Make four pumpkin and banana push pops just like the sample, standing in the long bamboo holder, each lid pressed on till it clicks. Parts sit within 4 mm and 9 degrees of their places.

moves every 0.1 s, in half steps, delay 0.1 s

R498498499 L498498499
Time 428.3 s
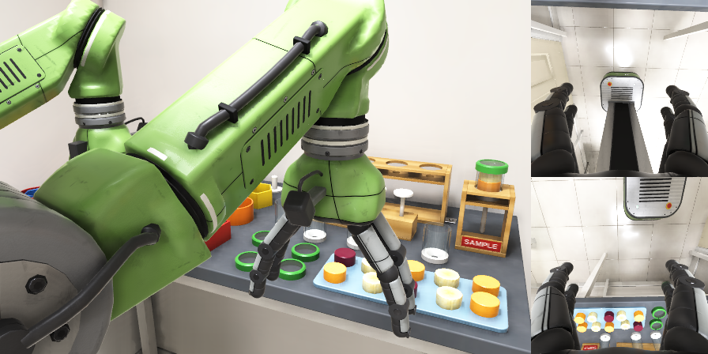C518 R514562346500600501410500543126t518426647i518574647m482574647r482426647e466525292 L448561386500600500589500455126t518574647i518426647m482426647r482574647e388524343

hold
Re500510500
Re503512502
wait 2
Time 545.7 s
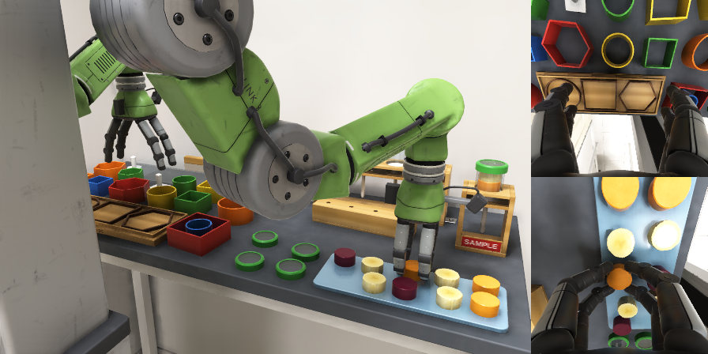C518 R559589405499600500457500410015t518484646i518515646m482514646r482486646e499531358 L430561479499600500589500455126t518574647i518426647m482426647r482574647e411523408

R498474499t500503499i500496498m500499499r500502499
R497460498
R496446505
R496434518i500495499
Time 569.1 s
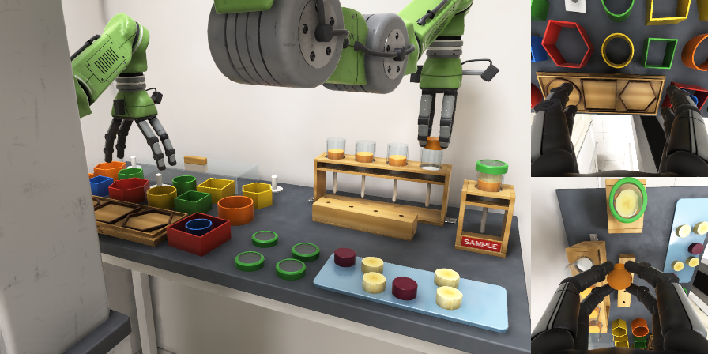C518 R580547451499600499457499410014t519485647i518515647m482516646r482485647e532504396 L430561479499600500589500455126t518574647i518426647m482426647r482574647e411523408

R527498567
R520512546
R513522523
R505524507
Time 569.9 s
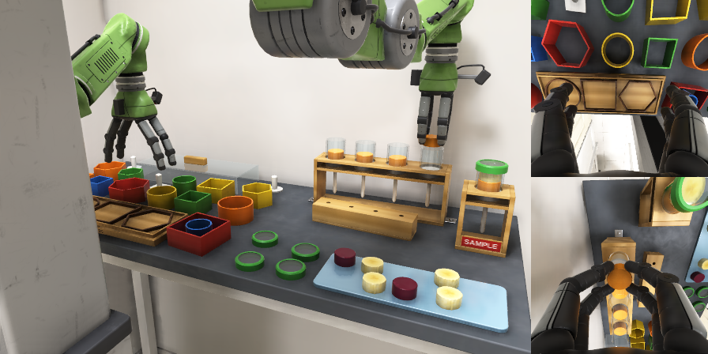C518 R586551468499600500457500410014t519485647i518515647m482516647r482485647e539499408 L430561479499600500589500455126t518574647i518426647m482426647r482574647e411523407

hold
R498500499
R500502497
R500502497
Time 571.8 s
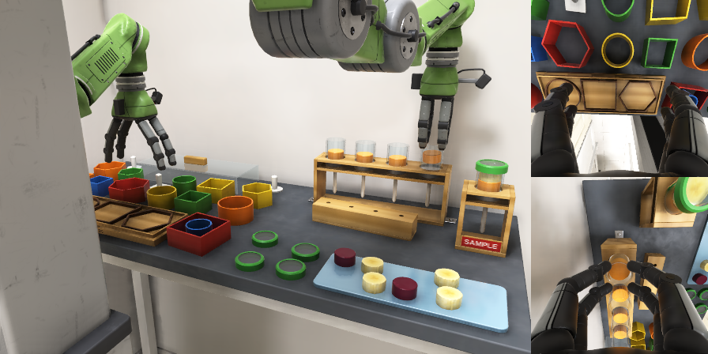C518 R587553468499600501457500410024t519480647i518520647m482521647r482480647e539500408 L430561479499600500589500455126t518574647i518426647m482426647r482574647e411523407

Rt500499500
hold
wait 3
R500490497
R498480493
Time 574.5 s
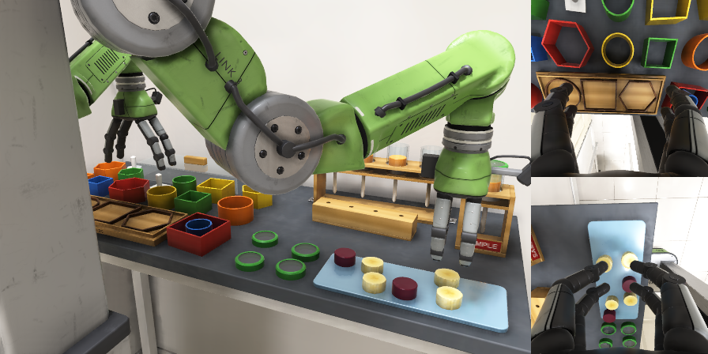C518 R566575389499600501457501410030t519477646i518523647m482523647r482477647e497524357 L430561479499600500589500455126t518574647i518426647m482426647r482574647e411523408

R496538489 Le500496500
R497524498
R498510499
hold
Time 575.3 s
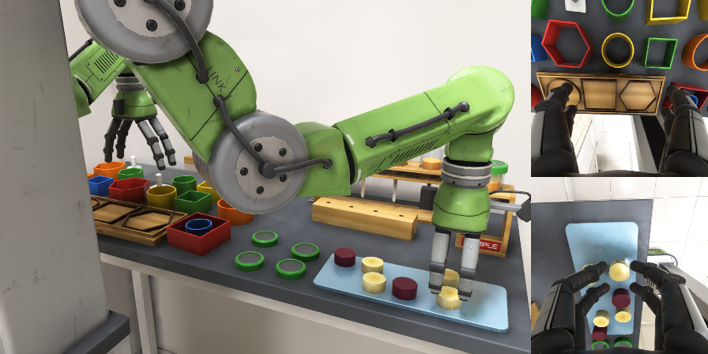C518 R565584386499600500457500410030t519477646i518523647m482523647r482477647e495528356 L430561479499600500589500455126t518574647i518426647m482426647r482574647e411522408

R498504499i500498500m500498500r500502500
R498510499
R498514499r500499500
R498514499m500501500
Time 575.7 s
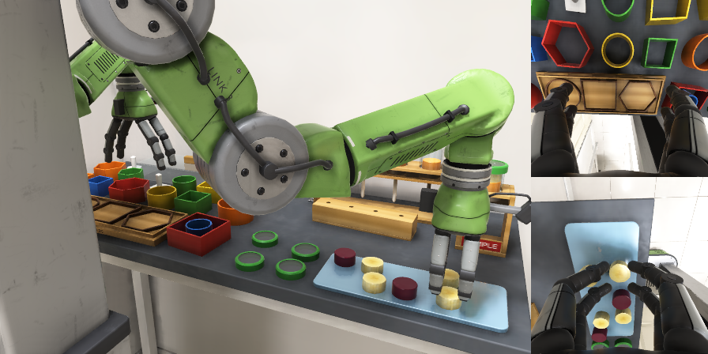C518 R566586386499600500457500410025t519479646i518520647m482520646r482480647e495529356 L430561479499600500589500455126t518574647i518426647m482426647r482574647e411522408

R498514499i500501500
R498512499
R498508499
hold
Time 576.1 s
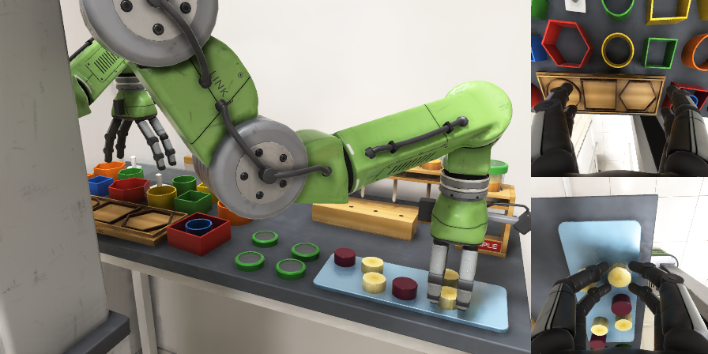C518 R565589386499600500457500410026t519479646i518521647m482521647r482479646e495530356 L430561479499600500589500455126t518574647i518426647m482426647r482574647e411522408

hold
Rt500502500i500497500m500497500r500503500
Rt500504500i500494500m500495500r500505500
hold
Rt500504500i500494500m500495500r500505500
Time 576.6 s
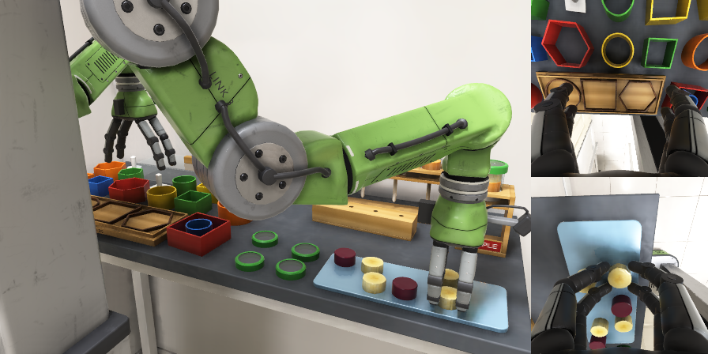C518 R565589386499600500457500410022t519481646i518519647m482519647r482481647e495530356 L430561479499600500589500455126t518574647i518426647m482426647r482574647e411522408

Rt500504500i500494499m500495500r500505500
Rt500504500i500499499m500495500r500500499
Rt500501499i500495498m500497498r500504498
Rt500504498i500491497m500493497r500508497
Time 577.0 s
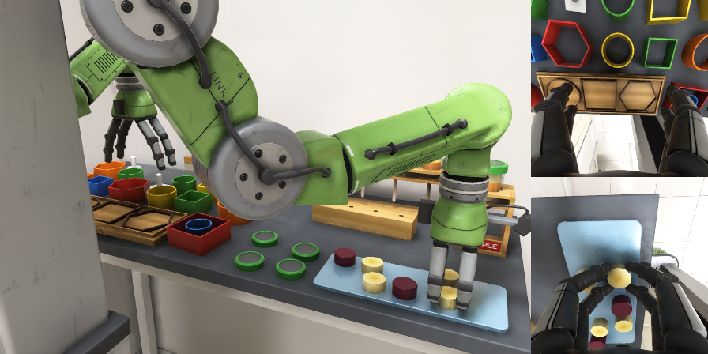C518 R565589386499600500457500410016t519484647i518516647m482515647r482484647e495530356 L430561479499600500589500455126t518574647i518426647m482426647r482574647e411522408

Rm500494497
Ri500493498m500495498
Rt499503499r500506498
Ri500496499r500504499
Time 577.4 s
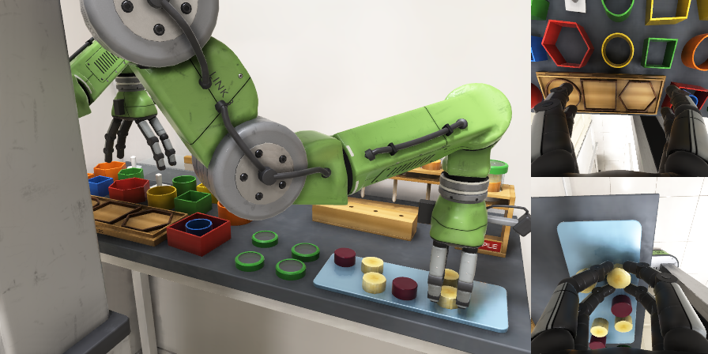C518 R565589386499600500457500410012t519485646i518512646m482514646r482486646e495530356 L430561479499600500589500455126t518574647i518426647m482426647r482574647e411522408

Ri500497499
hold
R500492497
R500480497
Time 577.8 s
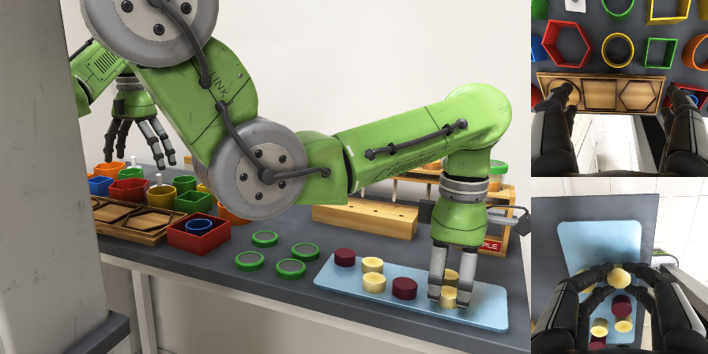C518 R565589386499600500457500410011t519485646i518512646m482514646r482487646e495530356 L430561479499600500589500455126t518574647i518426647m482426647r482574647e411522408

R498464499
R499450502
R500436516
R504430534
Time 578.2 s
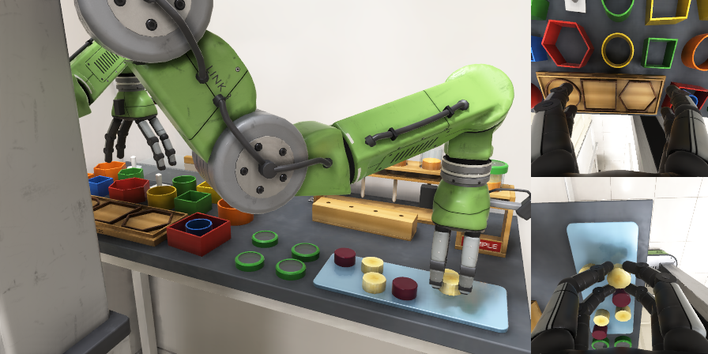C518 R565582386499600501457500410011t519485646i518512646m482514646r482487646e495528356 L430561479499600500589500455126t518574647i518426647m482426647r482574647e411522408

R511440557
R516450576
R519454586
R518456588
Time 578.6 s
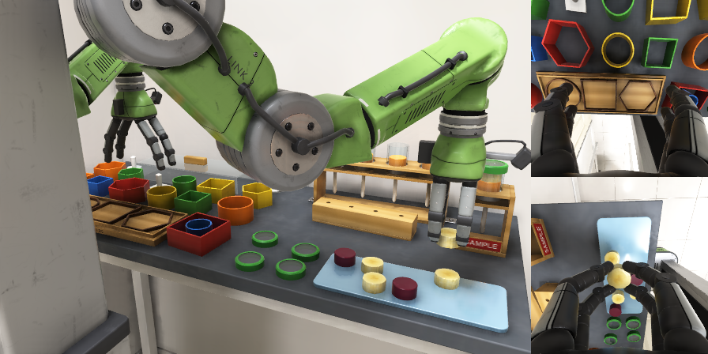C518 R568569398499600500457500410011t519485646i518512646m482514646r482487646e503523360 L430561479499600500589500455126t518574647i518426647m482426647r482574647e411523408

R518458588
R516460586
R516458584
R517458582
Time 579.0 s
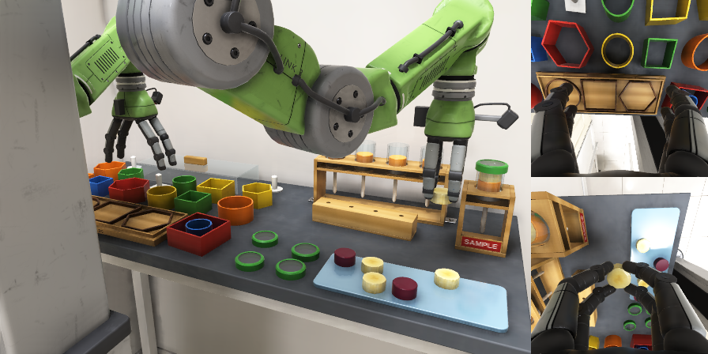C518 R572560418499600500457499410011t519485646i518512646m482514646r482487646e515518371 L430561479499600500589500455126t518574647i518426647m482426647r482574647e411523408

R520460582e541462558
R519460583
R520462584
R525468585
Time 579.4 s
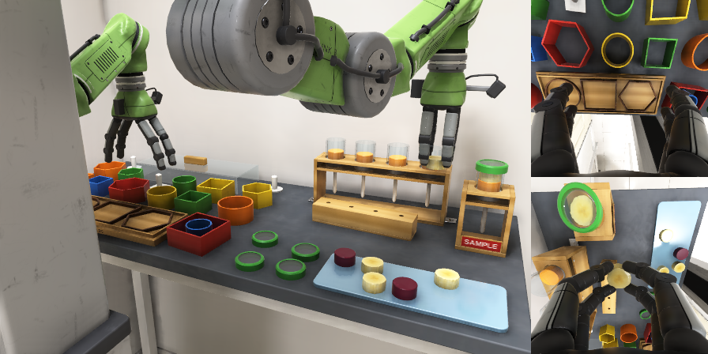C518 R576551437499600500457499410011t519485646i518512646m482514646r482487646e524510385 L430561479499600500590500455126t518574647i518426647m482426647r482574647e411522407

R529474586
R532480586
R532490579
R529500563
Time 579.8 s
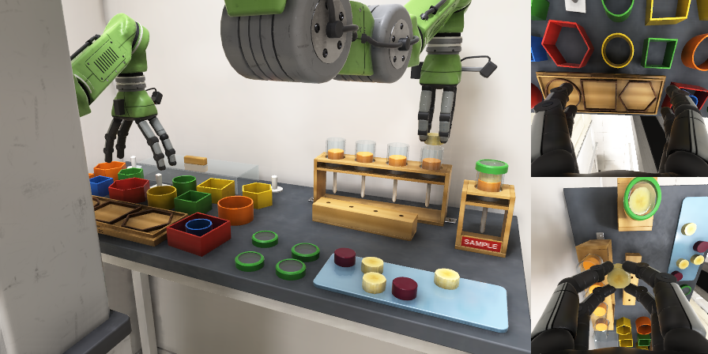C518 R582546456498600499457498410011t519485646i518512646m482514646r482487646e534502400 L430561479499600500589500455126t518574647i518426647m482426647r482574647e411522407

R518512542
R510522523
R504524508
R500518500
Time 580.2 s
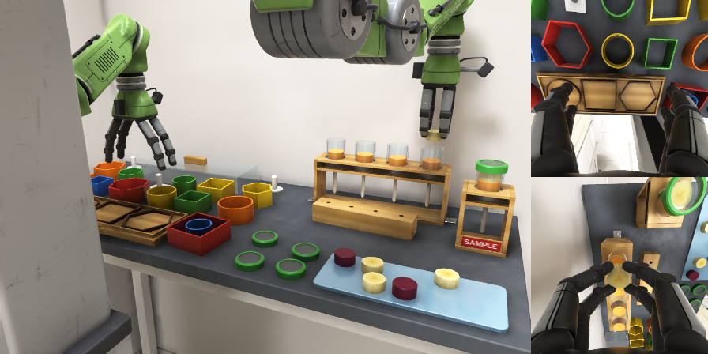C518 R587548467498600499457499410011t519485646i518512646m482514646r482487646e539498409 L430561479499600500589500455126t518574647i518426647m482426647r482574647e411522407

R500510497
Rt500504499
hold
hold
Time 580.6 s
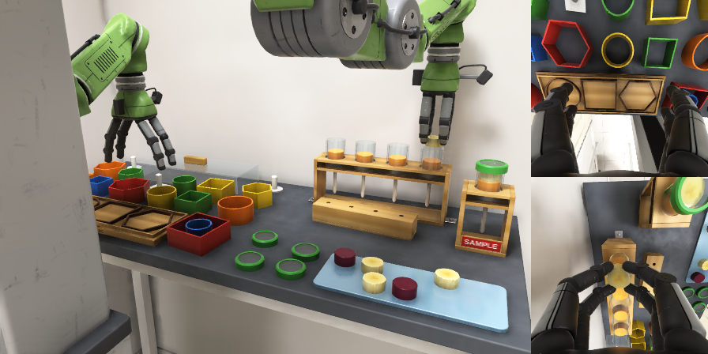C518 R587551468499600500457500410011t519485646i518512646m482514646r482487646e539499409 L430561479499600500589500455126t518574647i518426647m482426647r482574647e411522407

R497498498
R494498498
R493500499
R494504501
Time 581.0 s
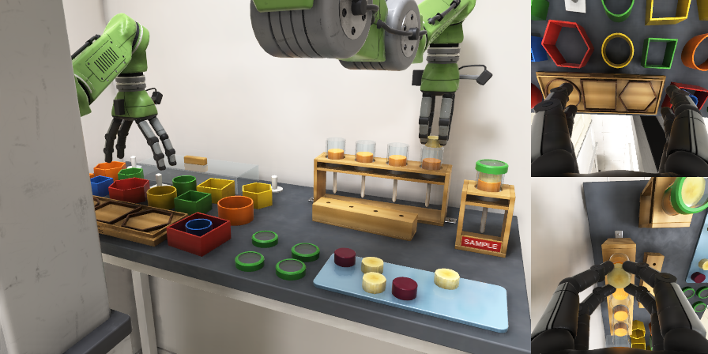C518 R587551468499600500457500410011t519485646i518512646m482514646r482487646e539500408 L430561479499600500589500455126t518574647i518426647m482426647r482574647e411522407

R496504499
R497504498
hold
R500502497
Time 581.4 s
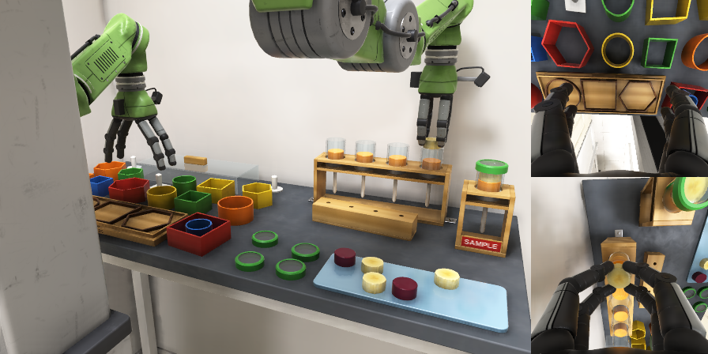C518 R586552468499600500457500410011t519485646i518512646m482514646r482487646e538500408 L430561479499600500589500455126t518574647i518426647m482426647r482574647e411522407

hold
R497500498
hold
hold
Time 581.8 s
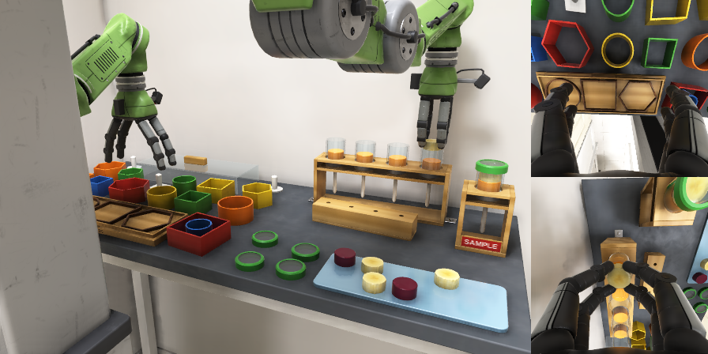C518 R586553468499600500457500410011t519485646i518512646m482514646r482487646e538501408 L430561479499600500589500455126t518574647i518426647m482426647r482574647e411522407

Rt500503499i500498499m500497499r500502499
Rt500501500i500499500m500499500r500501500
Rt500499500i500501500m500501500r500499500
Rt500498500i500501500m500501500
Rt500498500i500502500m500502500r500498500
Rt500497500i500503500m500503500r500497500
